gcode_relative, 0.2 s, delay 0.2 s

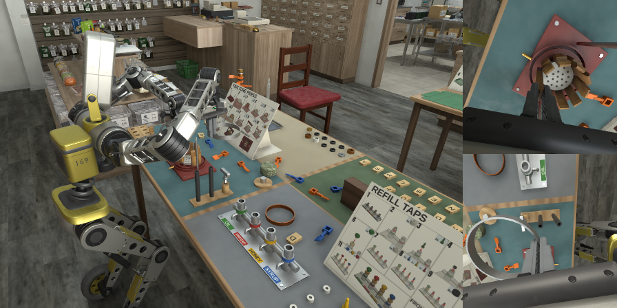R 318 -377 299, 0 0 -100, -100 4 0, 3. L 353 -94 128, 0 0 -100, 99 14 0, 8. Base. Camera -343 -1265 817, 57 67 -48, 76 -65 0

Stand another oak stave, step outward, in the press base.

T1 G91 G1 X0.0 Y0.0 Z0.0 A0.0 B0.0 C0.0 S0.4
T2 G91 G1 X0.5 Y0.4 Z-2.6 A0.0 B0.0 C0.0 S0.0
